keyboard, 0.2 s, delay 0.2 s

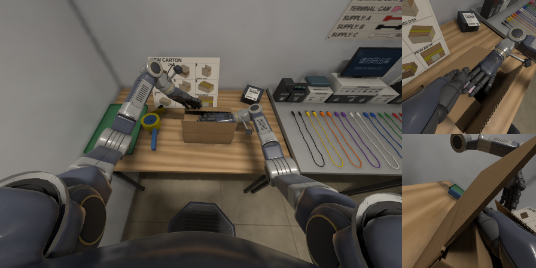R 71 618 441, -46 89 2, -89 -46 3, 28, tips 55 104 74, 26 143 98, 3 152 103, -18 145 97, -40 123 85. L -52 472 422, 31 67 -67, -52 -47 -71, 30, tips 55 -104 74, 26 -144 97, 4 -153 102, -15 -145 97, -40 -121 87. Base. Head 3 56. Camera 1434, 0 83 56, 100 0 0

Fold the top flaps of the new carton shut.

R> d72 r6 s11 e4 l2 middle 1 4 -4 L> f3 s1 ring -2 1 1
